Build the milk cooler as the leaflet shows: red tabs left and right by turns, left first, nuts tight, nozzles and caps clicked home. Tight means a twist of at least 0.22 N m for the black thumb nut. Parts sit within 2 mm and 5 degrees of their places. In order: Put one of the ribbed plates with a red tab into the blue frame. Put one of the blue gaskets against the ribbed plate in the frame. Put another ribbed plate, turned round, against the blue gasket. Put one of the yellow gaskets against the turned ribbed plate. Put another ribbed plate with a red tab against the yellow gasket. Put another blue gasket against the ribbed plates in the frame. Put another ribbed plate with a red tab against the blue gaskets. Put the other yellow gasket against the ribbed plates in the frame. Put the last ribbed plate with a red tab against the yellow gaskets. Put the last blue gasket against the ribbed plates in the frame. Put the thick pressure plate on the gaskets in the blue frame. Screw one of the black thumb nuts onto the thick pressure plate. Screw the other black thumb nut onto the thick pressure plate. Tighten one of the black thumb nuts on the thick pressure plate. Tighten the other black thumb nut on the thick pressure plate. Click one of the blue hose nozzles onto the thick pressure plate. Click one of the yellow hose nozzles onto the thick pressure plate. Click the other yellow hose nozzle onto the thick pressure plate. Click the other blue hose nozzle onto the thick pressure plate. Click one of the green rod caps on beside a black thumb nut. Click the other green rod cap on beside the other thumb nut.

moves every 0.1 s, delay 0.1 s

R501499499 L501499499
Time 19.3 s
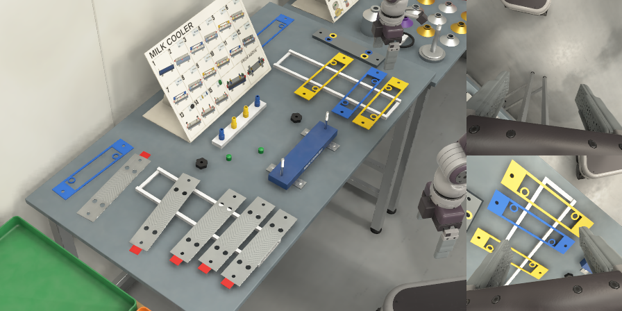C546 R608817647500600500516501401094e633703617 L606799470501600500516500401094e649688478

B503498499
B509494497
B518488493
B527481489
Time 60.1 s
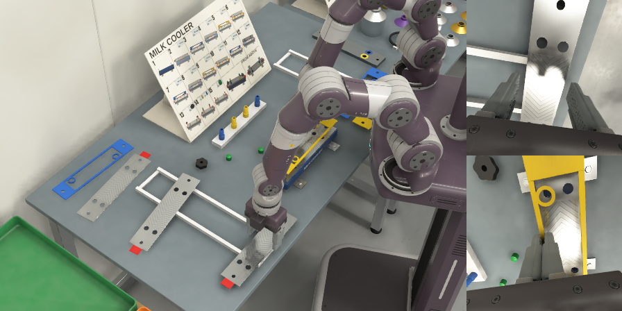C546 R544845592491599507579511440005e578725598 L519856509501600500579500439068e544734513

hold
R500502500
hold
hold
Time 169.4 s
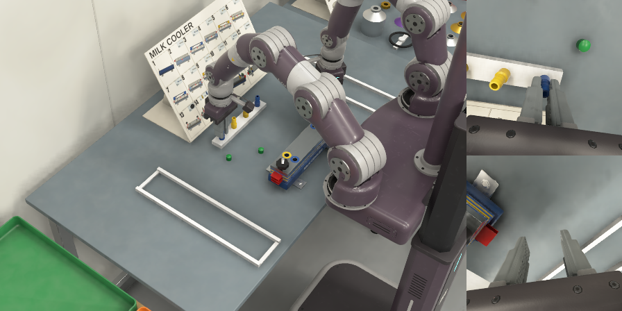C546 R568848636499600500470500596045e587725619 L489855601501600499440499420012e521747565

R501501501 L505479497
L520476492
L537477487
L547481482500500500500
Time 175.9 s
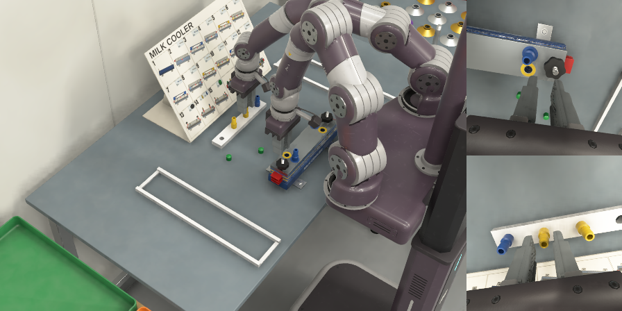C546 R507850627499600500440499420027e557748610 L528835567501600499439500421022e545714544

L475514497
R501500500500500500479 L484510498
L493504499
hold
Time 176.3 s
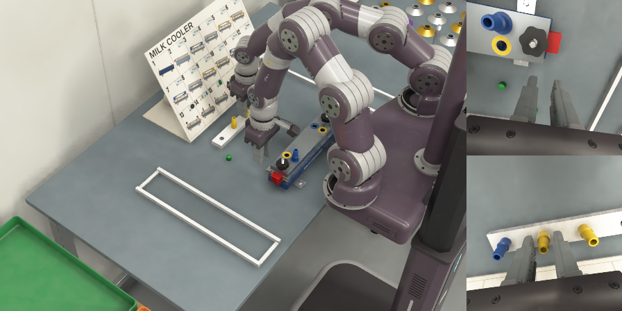C546 R506853627499600500440500420015e556750610 L517842566501600499439500421022e536720546

L500499500
R501498499
R502489499
R505479498
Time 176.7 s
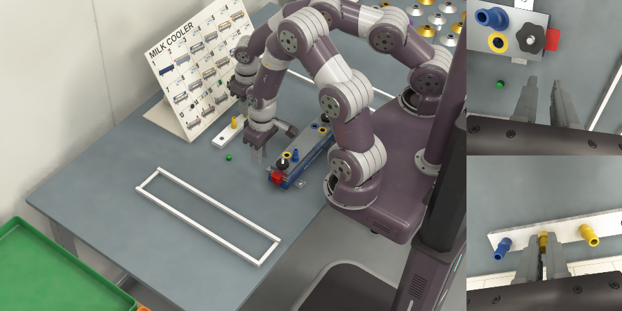C546 R507853627499600500440500420012e556750610 L516842566500600499439499421022e535720546

R519476490
R534477482
R545480477
R550484475
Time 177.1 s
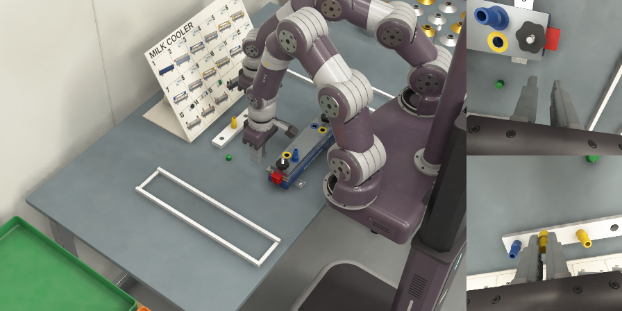C546 R514844623498600500440499420012e563738607 L516842566501600499439499421022e535720546

R552485474
R552485473
R552487473
R552489474
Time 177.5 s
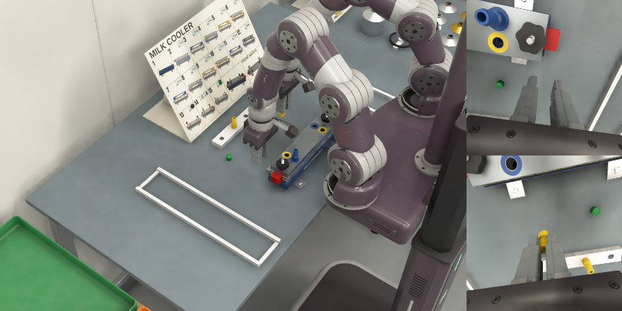C546 R536837612498600501440499420012e576724600 L516842566501600499439499421022e535720546

R548493476
R543498478
R533500483
R522500489
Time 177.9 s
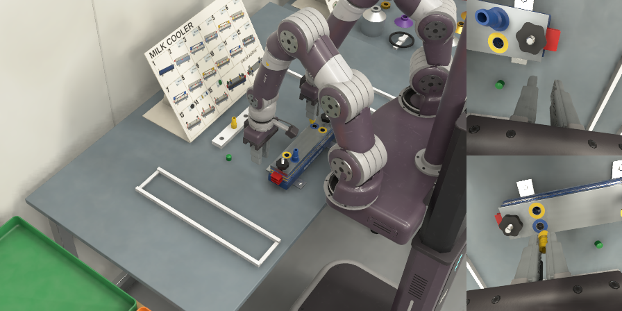C546 R556834601498600500439499420012e588716594 L516842565500600499439499421022e535720546

R511500494
hold
hold
hold
